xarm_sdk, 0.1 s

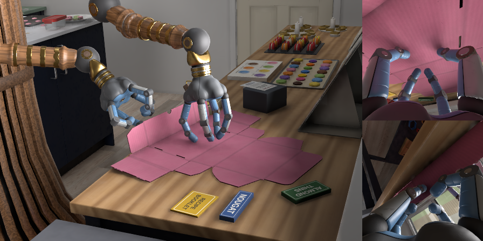R 526 -29 866, 74 -11 -67, 66 -10 74, 13, tips 0 2 177, 35 0 132, 0 34 132, -34 0 132. L 717 32 835, 20 -15 -97, -10 98 -17, 63, tips 0 63 180, 56 -2 179, 0 -20 179, -19 0 179. Base. Camera 1228 -1335 1411, -38 86 -34, 92 39 -5
right.set_servo_cartesian([526.4, -29.0, 866.2, 132.0, -0.3, 81.6])
right.set_gripper_position(56)
right.move_thumb(0.0, 1.9, 177.4)
right.move_index(34.6, 0.4, 132.3)
right.move_middle(0.2, 34.3, 132.3)
right.move_ring(-34.3, 0.1, 132.2)
left.set_servo_cartesian([716.5, 31.7, 835.4, -170.1, 10.6, -172.5])
left.set_gripper_position(273)
left.move_thumb(0.0, 62.7, 179.8)
left.move_index(56.0, -1.9, 178.9)
left.move_middle(0.2, -19.6, 178.8)
left.move_ring(-19.4, 0.0, 178.8)
base.move(0.0, 0.0, 0.0)

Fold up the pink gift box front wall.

right.set_servo_cartesian([528.5, -29.1, 866.7, 131.8, -0.3, 81.6])
right.set_gripper_position(2)
right.move_thumb(0.0, 5.9, 175.4)
right.move_index(34.7, 0.4, 132.3)
right.move_middle(0.2, 33.9, 132.4)
right.move_ring(-34.0, 0.0, 132.3)
left.set_servo_cartesian([714.2, 32.0, 829.2, -169.4, 10.7, -172.4])
left.set_gripper_position(279)
left.move_thumb(0.0, 64.6, 179.5)
left.move_index(68.0, 4.1, 177.9)
left.move_middle(0.1, -19.8, 178.4)
left.move_ring(-19.3, -0.1, 178.8)
base.move(-0.1, 0.0, 0.0)
